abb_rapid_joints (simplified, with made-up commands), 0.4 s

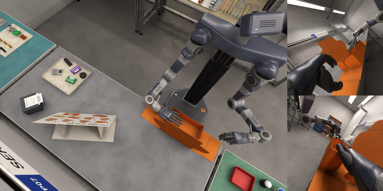R joints 28 30 -26 66 78 -98 -81, 462 -102 13, -12 46 -88, 8 89 46, 28, tips 51 106 74, 26 144 96, 4 154 102, -17 145 97, -40 123 84. L joints 57 13 -12 94 85 -102 -82, 425 261 98, 44 -52 -73, -35 65 -67, 55, tips 15 -12 125, 23 -82 125, 6 -82 125, -10 -40 66, -21 -39 59. Torso joints 600. Base. Camera 925 -118 1183, -39 -19 -90, -55 84 5
T_ROB_R: MoveAbsJ [28.2,30.0,-26.1,66.3,77.8,-98.2,-80.7], v10, fine, tool0;
T_ROB_R: g_MoveTo 28.1;
T_ROB_R: Set_thumb [50.7,105.5,73.8];
T_ROB_R: Set_index [26.4,143.6,96.4];
T_ROB_R: Set_middle [4.4,153.5,101.6];
T_ROB_R: Set_ring [-17.2,144.6,97.4];
T_ROB_R: Set_little [-39.8,123.3,84.5];
T_ROB_L: MoveAbsJ [56.8,12.8,-11.9,93.5,84.9,-101.7,-81.8], v10, fine, tool0;
T_ROB_L: g_MoveTo 54.9;
T_ROB_L: Set_thumb [14.9,-11.8,124.5];
T_ROB_L: Set_index [23.4,-81.8,125.2];
T_ROB_L: Set_middle [6.2,-81.7,125.1];
T_ROB_L: Set_ring [-9.7,-40.3,66.1];
T_ROB_L: Set_little [-21.4,-39.0,59.5];
Set_torso [600.5];
Set_base [0.0,0.0,0.0];

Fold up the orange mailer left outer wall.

T_ROB_R: MoveAbsJ [27.9,30.0,-26.2,64.6,77.8,-97.9,-81.4], v20, fine, tool0;
T_ROB_R: g_MoveTo 29.3;
T_ROB_R: Set_thumb [51.4,104.4,74.8];
T_ROB_R: Set_index [26.8,143.4,96.9];
T_ROB_R: Set_middle [4.3,153.2,101.5];
T_ROB_R: Set_ring [-17.2,144.7,97.3];
T_ROB_R: Set_little [-39.8,123.1,84.6];
T_ROB_L: MoveAbsJ [58.1,-11.8,-9.5,100.7,88.0,-89.8,-102.5], v300, fine, tool0;
T_ROB_L: g_MoveTo 55.2;
T_ROB_L: Set_thumb [15.0,-12.1,124.3];
T_ROB_L: Set_index [23.4,-82.1,125.2];
T_ROB_L: Set_middle [6.2,-81.3,125.2];
T_ROB_L: Set_ring [-9.8,-40.6,66.3];
T_ROB_L: Set_little [-21.2,-39.0,59.8];
Set_base [0.1,0.0,0.0];
